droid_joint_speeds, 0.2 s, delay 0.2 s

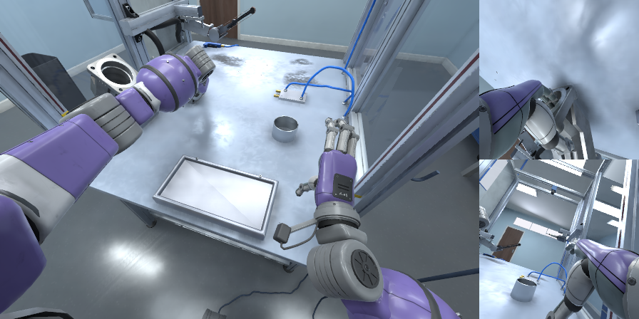R joints 38 35 -57 138 -49 -67 81, 453 -41 120, 79 25 -56, 60 -12 79, 96, tips 15 -36 107, 21 130 107, 4 130 108, -13 131 105. L joints 88 33 -54 54 16 -65 -59, 709 439 83, 29 92 -25, -60 38 70, 69, tips 15 -5 124, 21 -89 125, 4 -89 125, -12 -90 122. Torso joints 450. Camera 151 25 430, 60 21 -77, 33 -94 0

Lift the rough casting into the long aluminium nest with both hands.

[0.00, 0.00, 0.00, 0.00, 0.00, 0.00, 0.00, 0.00, 0.000, 0.000, 0.000, 0.000, 0.000, 0.000, 0.000, 0.000, 0.000, 0.000, 0.000, 0.000, -0.01, 0.01, 0.00, 0.03, 0.00, -0.01, 0.01, 0.29, -0.001, -0.016, 0.000, 0.000, 0.017, 0.000, 0.000, 0.016, 0.000, 0.000, 0.012, 0.000, 0.000]
